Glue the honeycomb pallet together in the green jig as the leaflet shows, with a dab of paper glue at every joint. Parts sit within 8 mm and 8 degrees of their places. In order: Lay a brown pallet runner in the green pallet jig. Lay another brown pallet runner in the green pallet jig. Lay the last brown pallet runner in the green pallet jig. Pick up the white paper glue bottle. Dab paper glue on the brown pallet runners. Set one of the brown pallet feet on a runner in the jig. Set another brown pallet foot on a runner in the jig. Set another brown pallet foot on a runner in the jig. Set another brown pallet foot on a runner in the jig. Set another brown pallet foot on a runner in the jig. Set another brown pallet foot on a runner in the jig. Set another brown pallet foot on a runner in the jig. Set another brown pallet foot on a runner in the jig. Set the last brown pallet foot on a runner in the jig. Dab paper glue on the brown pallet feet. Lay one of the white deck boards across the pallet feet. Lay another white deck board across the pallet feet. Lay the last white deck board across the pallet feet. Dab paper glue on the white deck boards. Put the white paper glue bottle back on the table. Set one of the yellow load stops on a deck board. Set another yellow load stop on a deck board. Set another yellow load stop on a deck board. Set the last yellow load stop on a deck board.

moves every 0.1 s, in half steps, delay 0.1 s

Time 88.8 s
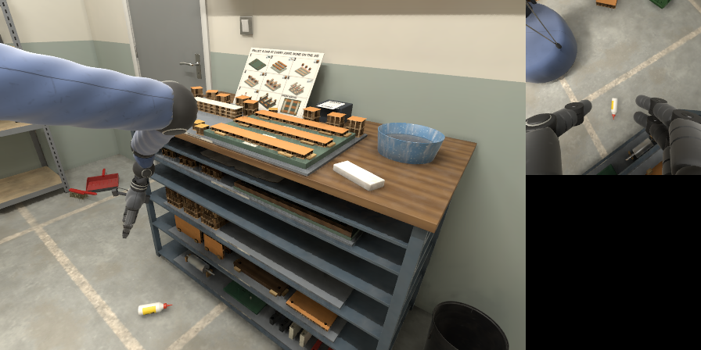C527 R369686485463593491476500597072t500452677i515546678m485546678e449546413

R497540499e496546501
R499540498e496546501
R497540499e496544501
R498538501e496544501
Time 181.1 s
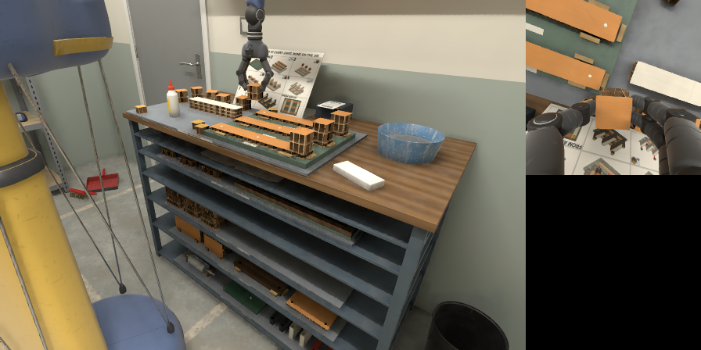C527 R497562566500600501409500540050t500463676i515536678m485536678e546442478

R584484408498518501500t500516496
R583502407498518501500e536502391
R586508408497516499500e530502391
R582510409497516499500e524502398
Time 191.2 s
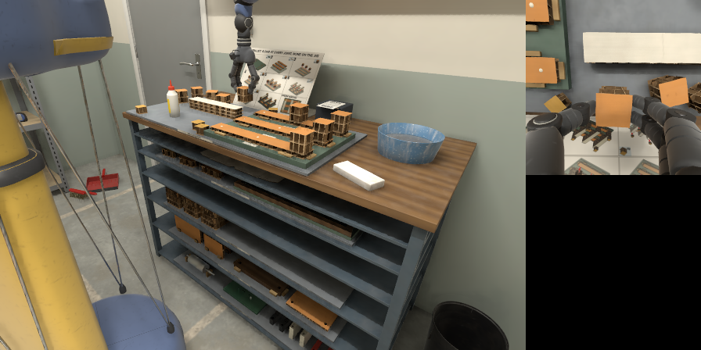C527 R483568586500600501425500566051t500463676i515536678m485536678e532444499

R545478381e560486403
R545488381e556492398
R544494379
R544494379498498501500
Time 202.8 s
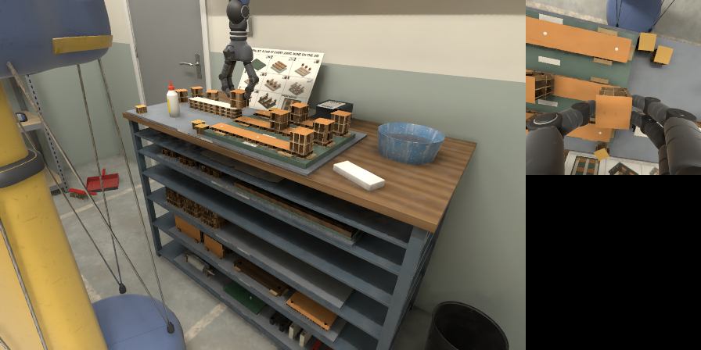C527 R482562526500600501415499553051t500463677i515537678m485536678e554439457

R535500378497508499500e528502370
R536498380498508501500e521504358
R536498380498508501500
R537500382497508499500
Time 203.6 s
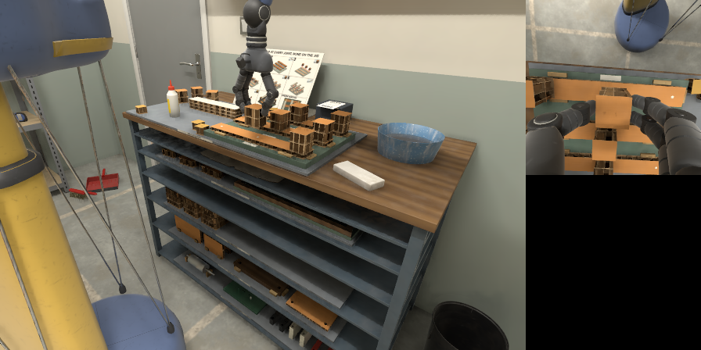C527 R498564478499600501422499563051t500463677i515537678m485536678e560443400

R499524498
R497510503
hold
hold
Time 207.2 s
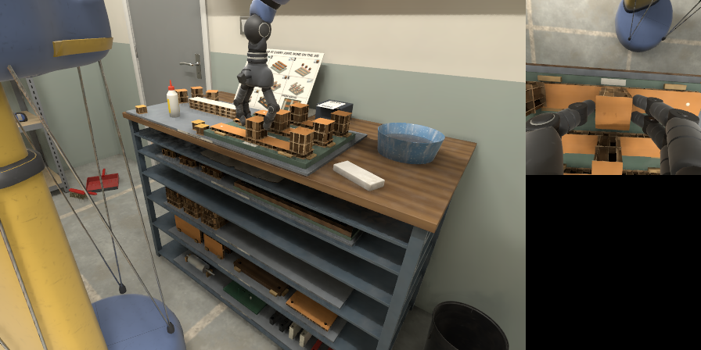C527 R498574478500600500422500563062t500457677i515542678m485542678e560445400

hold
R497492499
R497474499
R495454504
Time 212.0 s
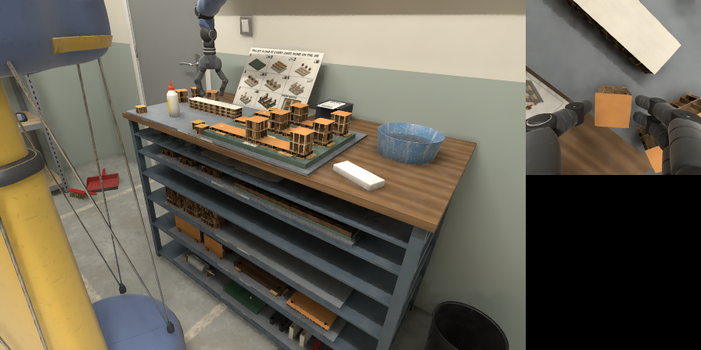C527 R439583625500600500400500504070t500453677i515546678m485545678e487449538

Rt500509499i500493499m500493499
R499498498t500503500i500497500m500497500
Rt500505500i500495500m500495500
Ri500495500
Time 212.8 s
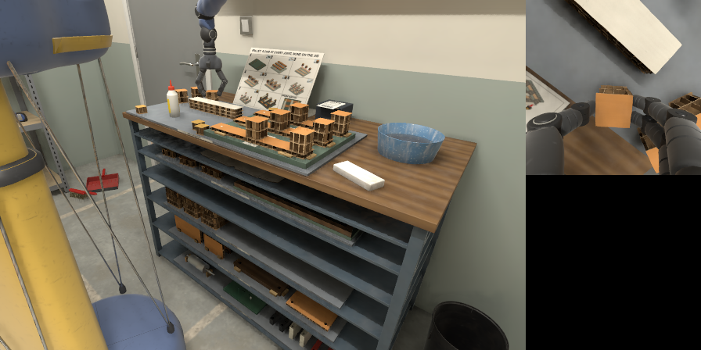C527 R439583625500600500400500504051t500463676i515537678m485537678e487449538

Rt500523493
Rt500520494i500483496m500483496
Rt500519495m500484496
R497496497t500518496i500484497
Rt500517496i500485497m500485497
Rm500486497
Ri500486497
Rt500517496i500487497m500487497
Rt500516496
R499482496
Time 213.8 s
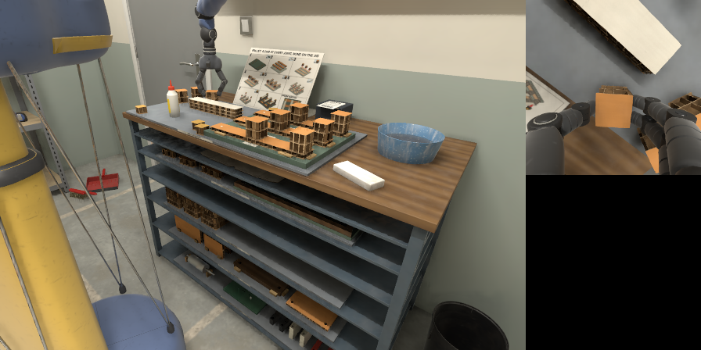C527 R439583624500600500400500504051t500464676i515536678m485536678e487449538

R499462496
R518448476500506500500e532472483
R547450440500516500500e570466459
R577458411500522500500
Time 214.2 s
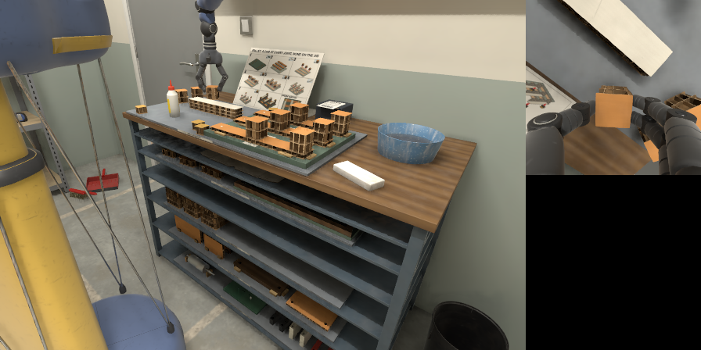C527 R442576621500600500400500507051t500463676i515536678m485536678e491445536

R587468401500524500500
R589480398498526501500
R587482399498526501500
R585484399498526501500e591494410
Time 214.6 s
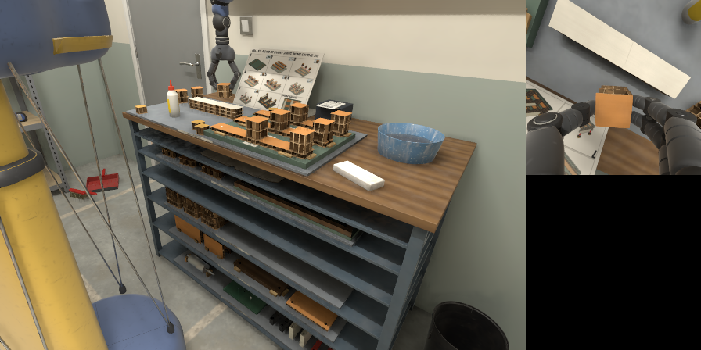C527 R460570602500600501403500524051t500463676i515536678m485536678e513441520

R586484397498526501500e586490408
R586482397498526501500
R587482399498526501500
R587486399497526499500
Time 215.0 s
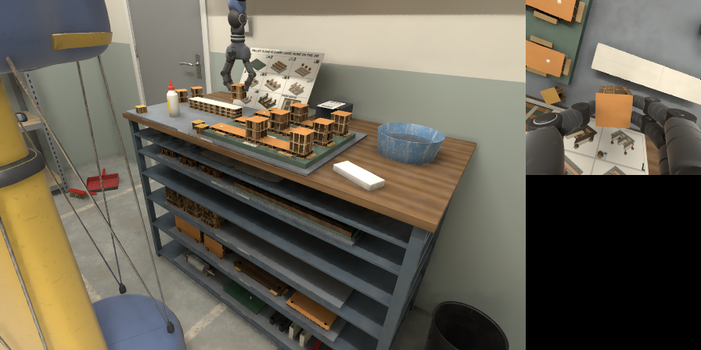C527 R479567581500600501409499542051t500463676i515536678m485536678e532438499

R586484401497526499500e564494395
R586486401498526501500e559492388
R582490403498524501500e553496389
R563502425497518499500
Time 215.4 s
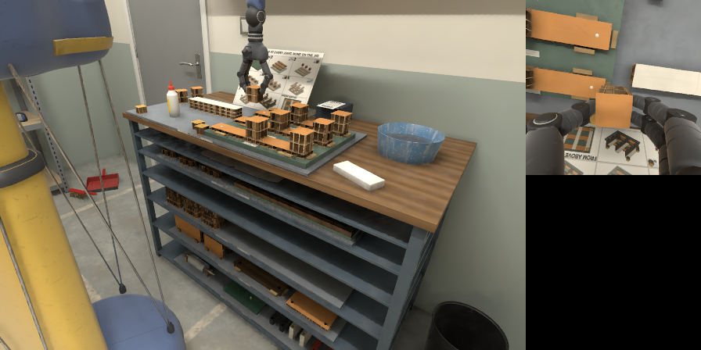C527 R498565560500600501419499558051t500463676i515536678m485536678e547437476

R531524460497510499500
R506530487
R498516501
R498504501
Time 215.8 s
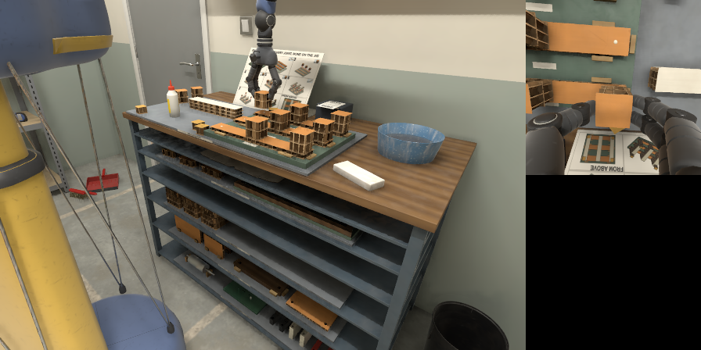C527 R504569553500600500422500563051t500463676i515536678m485536678e551439465

hold
hold
R497496497
hold
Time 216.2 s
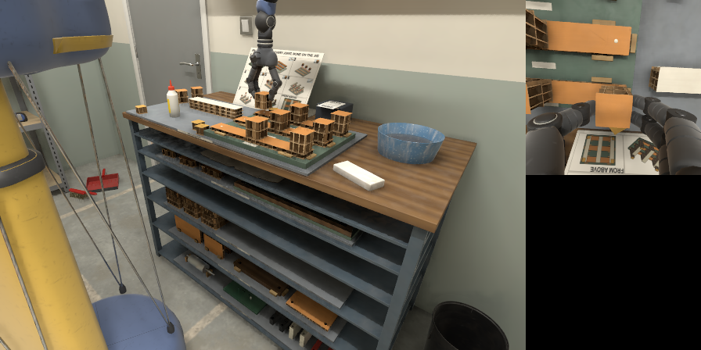C527 R505569552500600500422500563051t500463676i515536678m485536678e551439465

hold
hold
R496498501
hold
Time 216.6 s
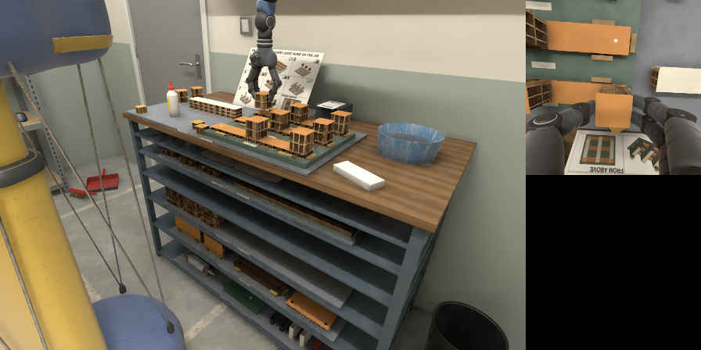C527 R504569553500600500422500563051t500463676i515536678m485536678e551439465

hold
R497498497
R497508497
R497520499500502500500
R497522499
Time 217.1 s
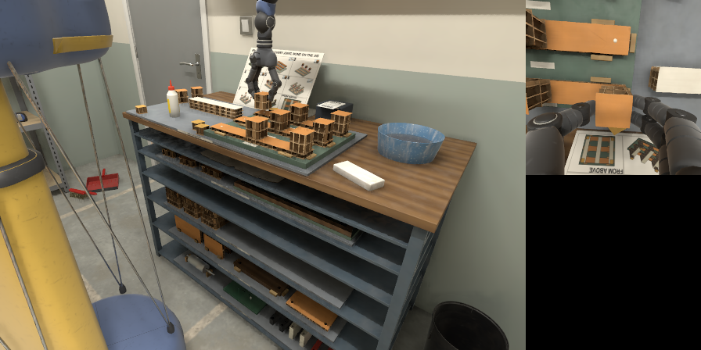C527 R504570553500600500422500563051t500463676i515536678m485536678e551440466

R497516499
hold
hold
hold
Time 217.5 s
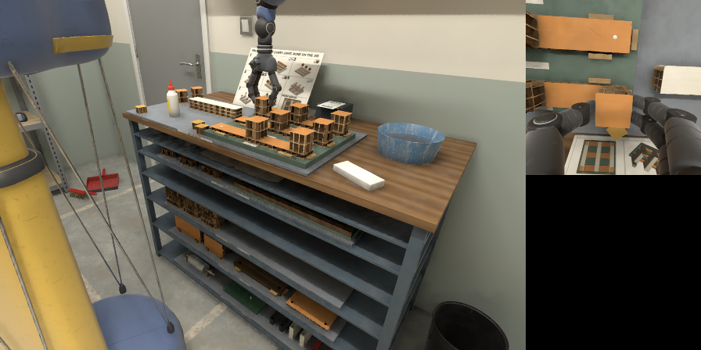C527 R504574553500600500423500564051t500463676i515536678m485536678e551442466

hold
R497498499
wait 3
Rt500508498i500494499m500494499
Rt500501500i500499500m500499500
Rt500499500i500501500m500501500
Rt500498500i500503500m500503500
Rt500497500i500504500m500504500
Rt500492500i500508500m500508500
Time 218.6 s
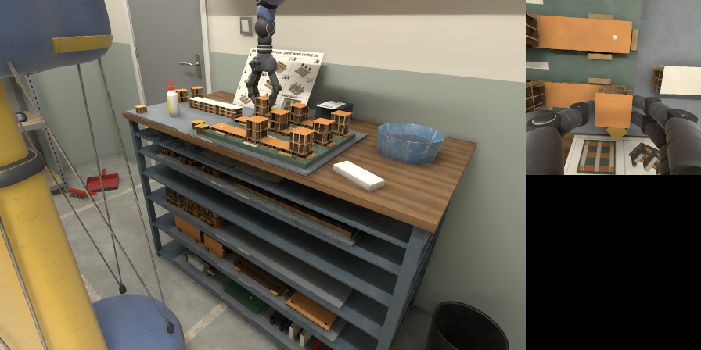C527 R504574553500600500423500564055t500461676i515538678m485538678e551442466

R497496497t500492500i500506500
hold
Rt500498500m500502500
hold
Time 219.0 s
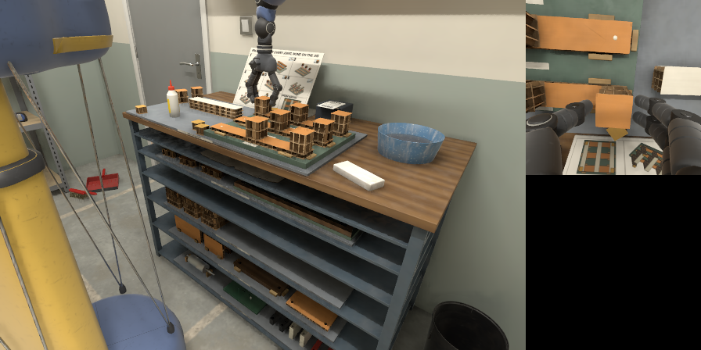C527 R504574553500600500423500564069t500453676i515545678m485545678e551442466

R497486499
R497466499
R490440508e502476499
R475416523500504500500e495462515
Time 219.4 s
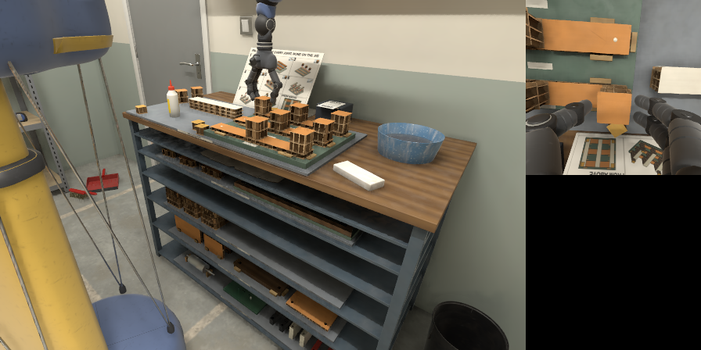C527 R504570553500600500423500564070t500453676i515545678m485545678e551441466

R452420547500506500500
R426446575500510500500
R413480589497512499500
R409494596497512499500e440502614
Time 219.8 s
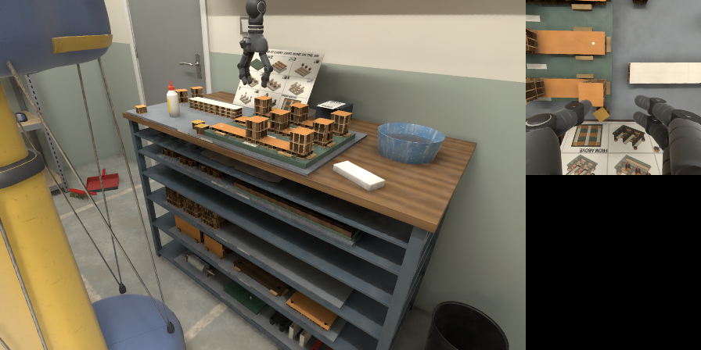C527 R493557564500600501426499568070t500453676i515545678m485545678e547435474

R409504595500510500500e431486614
R409504590502510499500e425482609
R411504589502512499500e426494601
R407504591502512499500e421510598
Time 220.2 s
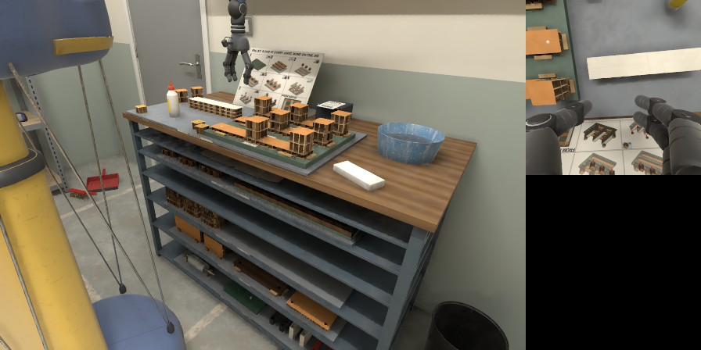C527 R475558584500600500432500573070t500453676i515545678m485546678e533432498

R408508593502512499500e419522593
R409508595502512499500e415520590
R410508592502512499500e407522585
R408506593502512499500e404522583
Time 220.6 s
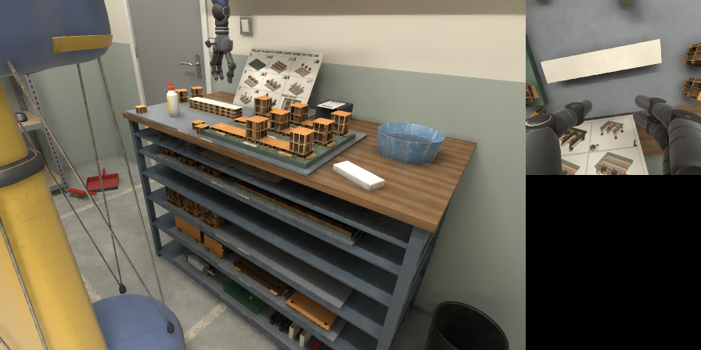C527 R456560604500600499439501579070t500453676i515545678m485546678e515435518

R409508590502510499500e400528579
R409502595503512501500e392520575
R408510593502512499500
R409506595502512499500
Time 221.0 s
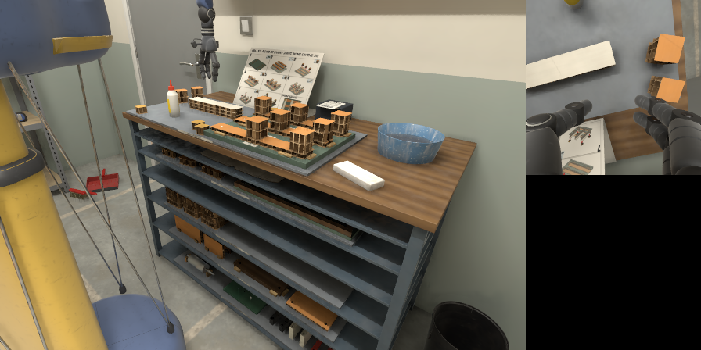C527 R437563623500600499446501584070t500453676i515545678m485546678e494438535

R410508592502510499500
R413510589504510499500
R429516571504510499500e376532541
R458524540e418530522
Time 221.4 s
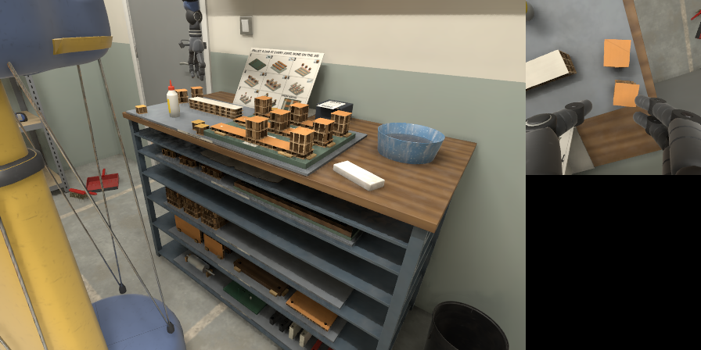C527 R419565642500600499453501588070t500453676i515545678m485546678e466444547

R487524511e464524508
R499516498
R502504499
hold
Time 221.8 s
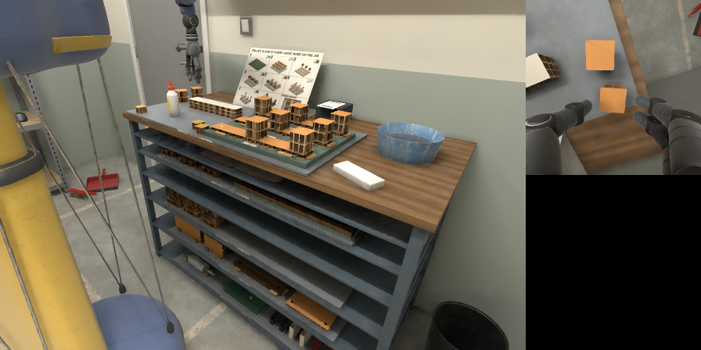C527 R415569646500600500454500589070t500453676i515545678m485546678e456448550

hold
hold
hold
hold
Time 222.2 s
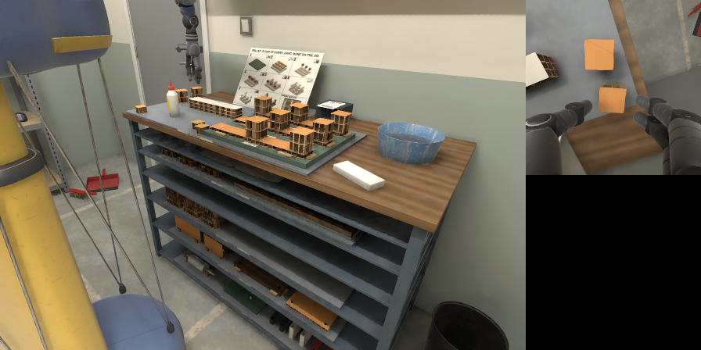C527 R415570646500600500454500589070t500453676i515545678m485546678e456448550

R500496496
R500496496
hold
hold
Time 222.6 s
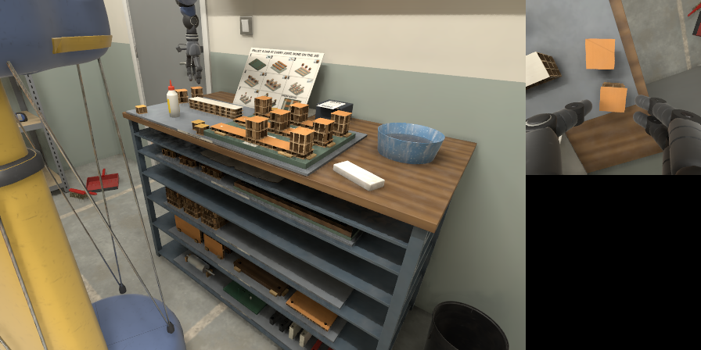C527 R416569646500600500454500589070t500453676i515545678m485546678e457448550

R499510496
R500526496500502500500
R504544494
R504552494
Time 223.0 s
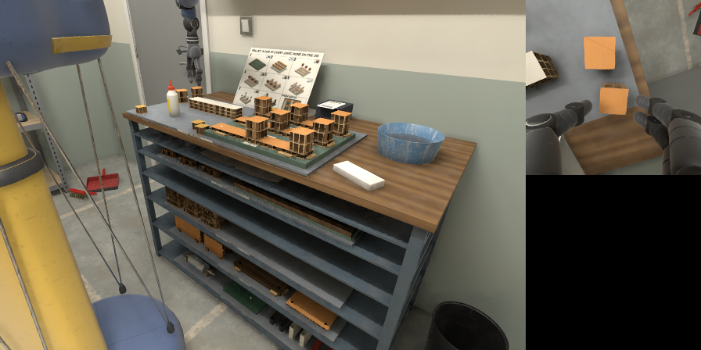C527 R416573646500600500455500589070t500453676i515545678m485546678e457450550

R500546494
R497528499
R497512497
hold
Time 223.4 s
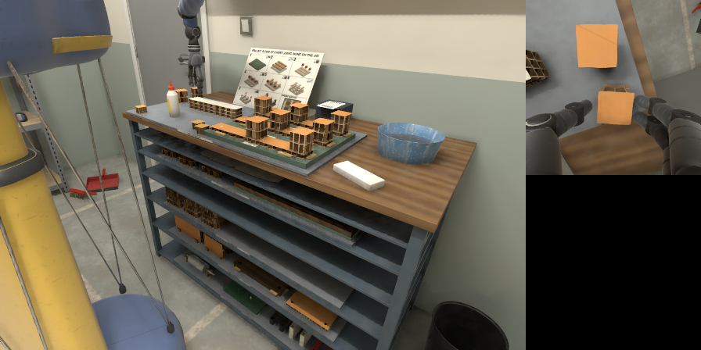C527 R417582645500600500455500589070t500453676i515545678m485546678e455456550

hold
R499498498t500504500i500496500m500496500
Rt500511500i500489500m500488500
Rt500508499i500494499m500494499
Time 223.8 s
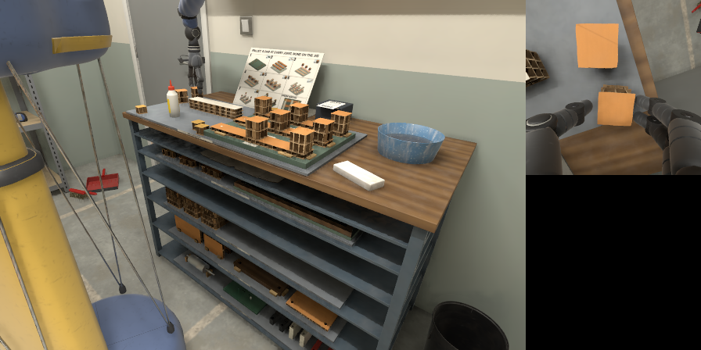C527 R417582645500600500455500589066t500455676i515543678m485544678e455456550

Rt500502500i500498500m500498500
Rt500502500i500499500m500499500
Rt500515497i500488498m500488498
Rt500527492i500479495m500478495
Rt500532489i500475493m500475493
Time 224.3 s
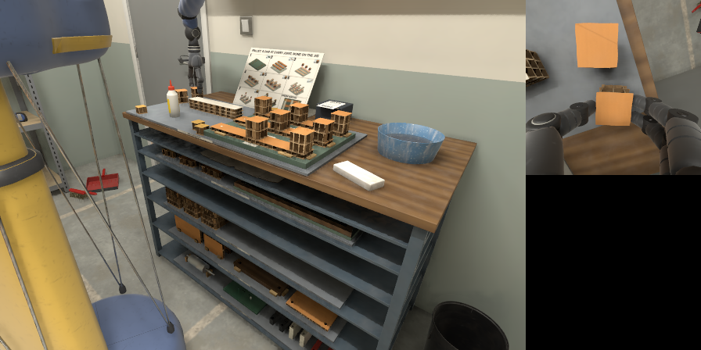C527 R417582645500600500455500589053t500462676i515537678m485537678e455456550

Rt500528491i500478495m500478495
Rt500526492i500479495m500479495
Rt500523493i500480495m500480495
Rt500521494i500482496m500482496
Rt500520494i500483496m500483496
R497494497t500519495i500484497m500484497
R497476497
R500454494t500518495
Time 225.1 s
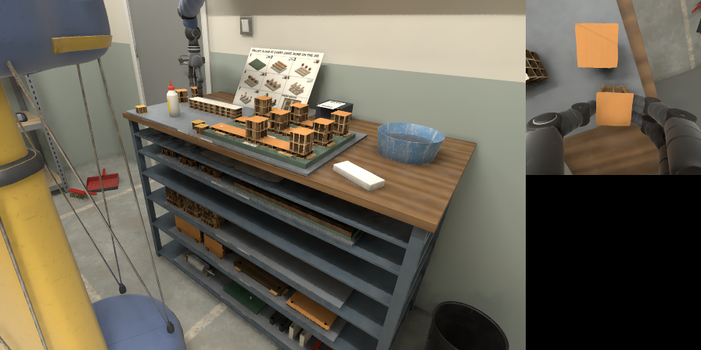C527 R417582645500600500455500589050t500464676i515536678m485536678e455456550

R515430468500498500500i500485497m500484497e547452494
R533420437500494500500
R551434411500492500500
R561460389498490501500t500517496m500485497
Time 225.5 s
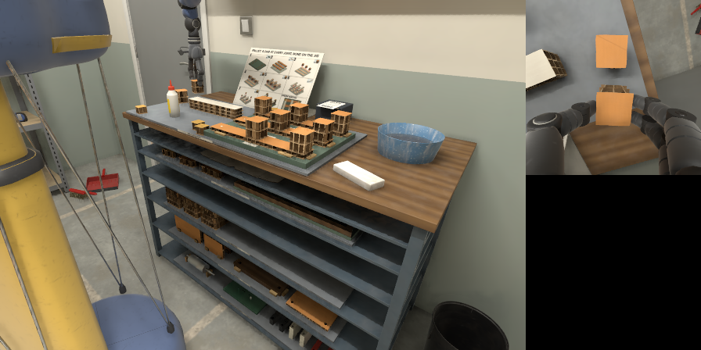C527 R420570640500600501453499588050t500464676i515536678m485537678e468446547

R565484382496488501500i500486497m500486497
R565490382496488501500t500516496e611482438
R565496382496488501500
R562494380498488501500
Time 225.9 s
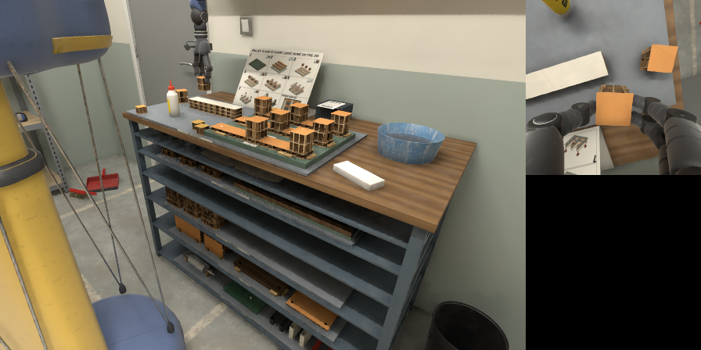C527 R434565617500600501447499584050t500464676i515536678m485536678e495441534

R566494379497486499500
R565494382496486500500
R567496381496488501500
R566498379498488501500
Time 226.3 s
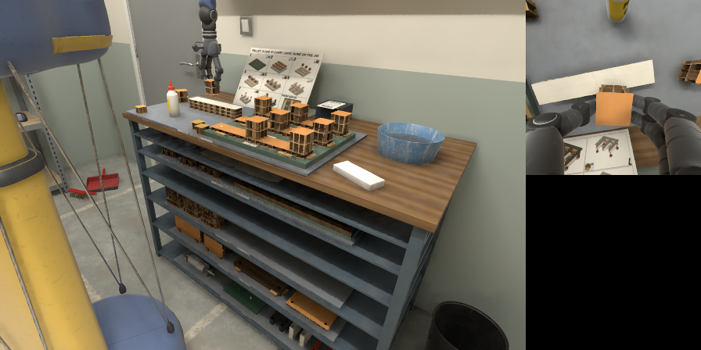C527 R447564593500600501439499579051t500463676i515536678m485536678e516438518

R566496379498488501500
R565496382497488499500
R565496382496488500500
R564498380497488499500
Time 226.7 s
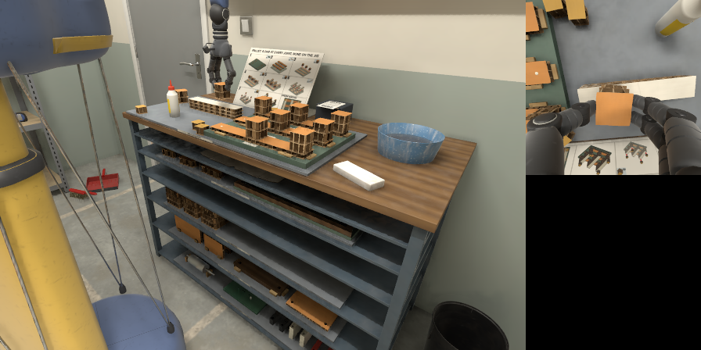C527 R462563569500600501432499574051t500463676i515536678m485536678e534438497

R564496380498488501500
R564496384498488501500
R564498384498488501500
R557506393497490499500
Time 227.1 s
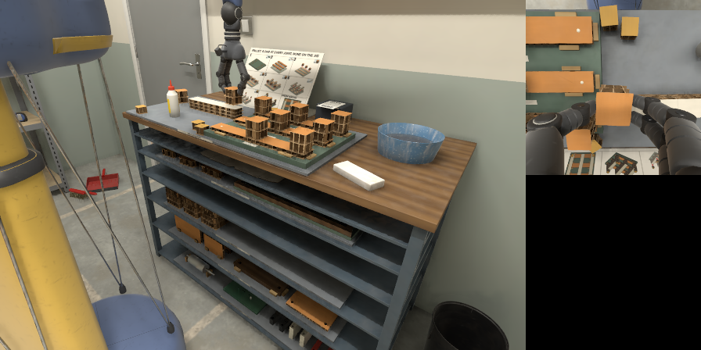C527 R476563544500600501426499567051t500463676i515536678m485536678e548438473

R535520430497494499500
R514530471
R500526496
R498512501
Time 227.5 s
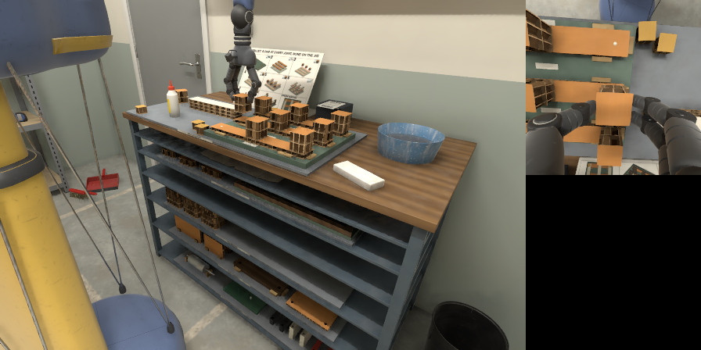C527 R485567529500600500423500564051t500463676i515536678m485536678e554441457

hold
Re500470506
hold
hold
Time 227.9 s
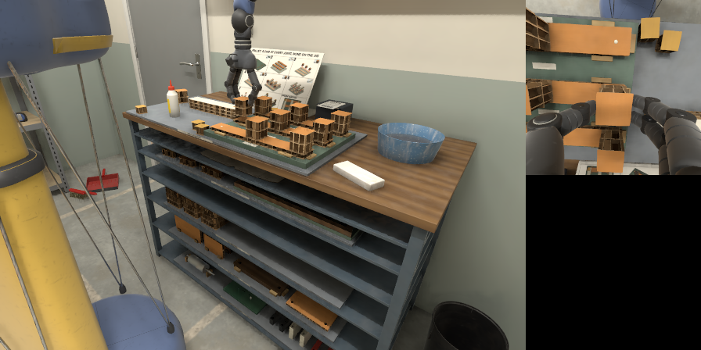C527 R485569529500600500423500564051t500463676i515536678m485536678e554440458

hold
hold
hold
R496496500
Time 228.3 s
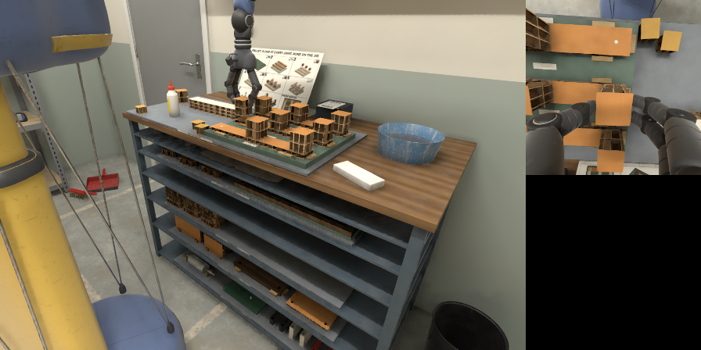C527 R485569529500600500423500564051t500463676i515536678m485536678e553438459

R496496501
hold
hold
hold
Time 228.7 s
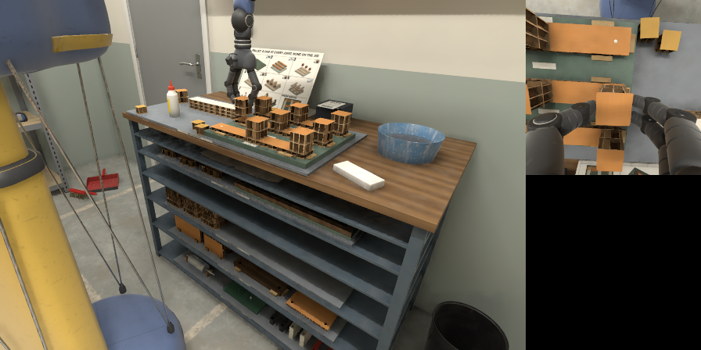C527 R485569529500600500423500564051t500463676i515536678m485536678e553438459

R497510499
R498522501
R498524501
R497516499
R497508497
